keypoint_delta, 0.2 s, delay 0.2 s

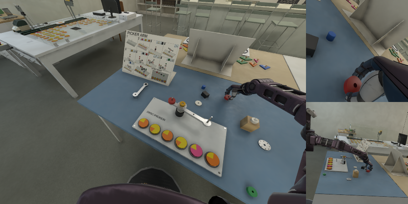R 473 478 431, 0 100 0, 19 0 98, 31, tips 13 16 105, 20 60 105, 6 60 105, -8 34 48, -18 34 44. Base. Camera 512, 0 78 63, 100 0 0

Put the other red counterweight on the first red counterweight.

R482431496502500514497500485t501519496i499491498m500490497r500501499l500501499 B500500500
